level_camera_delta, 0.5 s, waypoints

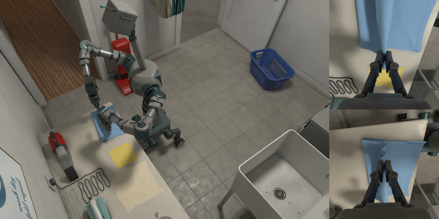R -520 1451 1117, 0 100 0, 86 0 50, 4. L -402 1454 909, -1 100 -1, 86 1 51, 6. Base. Camera 2310, 0 80 60, 100 0 0

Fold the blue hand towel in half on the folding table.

R523509512500500499496 L523509512500500499501 B501500500
